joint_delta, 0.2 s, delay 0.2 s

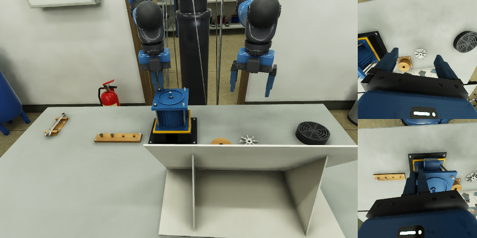R joints -15 -1 106 0 -105 8, 415 -124 164, 0 0 -100, -12 99 0, 9. L joints -7 5 100 0 -105 -13, 459 171 169, 0 0 -100, 34 94 0, 94. Torso joints 840. Camera 1042 -4 525, -78 -7 -63, -5 100 -6

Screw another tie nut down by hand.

R497503497501498721499 L499500500500500501500
